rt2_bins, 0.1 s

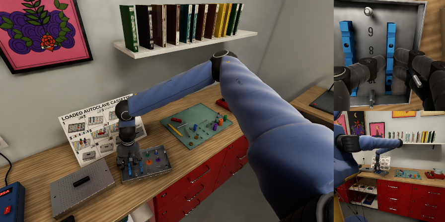R 677 -66 32, 5 10 -99, 16 98 11, 11, tips 0 -17 177, 15 16 179, -15 16 178. Base. Camera 137 -42 755, 73 -34 -59, -42 -91 0

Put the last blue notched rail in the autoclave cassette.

0 128 128 128 128 128 128 231 128 128 128 128 128 128 128 127 128 128 128 128
